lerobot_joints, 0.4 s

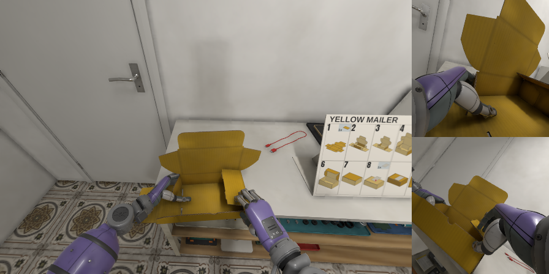R joints 22 54 -53 131 -56 -38 88, 386 -83 846, 61 28 -74, 67 31 67, 33, tips 16 25 124, 21 72 125, 4 73 124, -12 70 122. L joints 19 26 -14 95 101 -24 -27, 474 104 777, 24 -82 -52, -95 -8 -31, 61, tips 28 -12 127, 21 -86 126, 4 -88 125, -12 -89 122. Torso joints 426. Base. Camera 171 7 1315, 75 6 -66, 8 -100 0
{"right_j1.pos": 22.1, "right_j2.pos": 54.0, "right_j3.pos": -53.1, "right_j4.pos": 131.2, "right_j5.pos": -56.5, "right_j6.pos": -38.1, "right_j7.pos": 88.3, "right_grip.pos": 34, "right_thumb_x.pos": 15.8, "right_thumb_y.pos": 25.1, "right_thumb_z.pos": 123.6, "right_index_x.pos": 20.6, "right_index_y.pos": 72.1, "right_index_z.pos": 124.7, "right_middle_x.pos": 4.1, "right_middle_y.pos": 73.1, "right_middle_z.pos": 124.2, "right_ring_x.pos": -12.4, "right_ring_y.pos": 69.8, "right_ring_z.pos": 121.7, "left_j1.pos": 19.1, "left_j2.pos": 26.1, "left_j3.pos": -13.7, "left_j4.pos": 94.7, "left_j5.pos": 100.7, "left_j6.pos": -24.2, "left_j7.pos": -27.0, "left_grip.pos": 63, "left_thumb_x.pos": 28.1, "left_thumb_y.pos": -11.7, "left_thumb_z.pos": 126.9, "left_index_x.pos": 20.6, "left_index_y.pos": -86.4, "left_index_z.pos": 125.9, "left_middle_x.pos": 4.2, "left_middle_y.pos": -88.4, "left_middle_z.pos": 125.3, "left_ring_x.pos": -12.1, "left_ring_y.pos": -89.5, "left_ring_z.pos": 121.9, "t1.pos": 425.6, "forward.pos": 0.0, "left.pos": 0.0, "turn_left.pos": 0.0}

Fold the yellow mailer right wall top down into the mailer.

{"right_j1.pos": 29.3, "right_j2.pos": 55.5, "right_j3.pos": -57.1, "right_j4.pos": 132.8, "right_j5.pos": -40.9, "right_j6.pos": -39.5, "right_j7.pos": 77.0, "right_grip.pos": 40, "right_thumb_x.pos": 15.4, "right_thumb_y.pos": 21.2, "right_thumb_z.pos": 123.8, "right_index_x.pos": 20.5, "right_index_y.pos": 74.0, "right_index_z.pos": 125.4, "right_middle_x.pos": 4.1, "right_middle_y.pos": 74.1, "right_middle_z.pos": 125.2, "right_ring_x.pos": -12.4, "right_ring_y.pos": 70.0, "right_ring_z.pos": 121.7, "left_j1.pos": 19.0, "left_j2.pos": 25.3, "left_j3.pos": -13.7, "left_j4.pos": 94.0, "left_j5.pos": 100.7, "left_j6.pos": -24.3, "left_j7.pos": -28.9, "left_grip.pos": 76, "left_thumb_x.pos": 15.9, "left_thumb_y.pos": 0.7, "left_thumb_z.pos": 124.8, "left_index_x.pos": 21.2, "left_index_y.pos": -88.2, "left_index_z.pos": 126.2, "left_middle_x.pos": 4.2, "left_middle_y.pos": -88.3, "left_middle_z.pos": 125.4, "left_ring_x.pos": -12.5, "left_ring_y.pos": -86.6, "left_ring_z.pos": 122.0, "t1.pos": 425.4, "forward.pos": 0.0, "left.pos": -0.1, "turn_left.pos": 0.0}
